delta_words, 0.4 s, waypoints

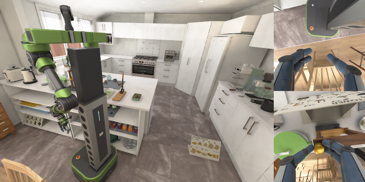R -952 451 1669, 1 100 0, 96 -1 -28, 23, tips 0 -23 144, 12 16 146, -12 18 146. L -631 835 800, 0 100 0, 86 0 -51, 40, tips 0 29 145, 12 -28 146, -12 -28 146. Base. Camera 1675, 2 44 90, 100 -4 0

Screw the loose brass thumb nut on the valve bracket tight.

R up 1 away 2 ccw 59 open 8t500498500i500507500m500506500 L right 0 open 1t500500500i500501500m500501500 B500500500
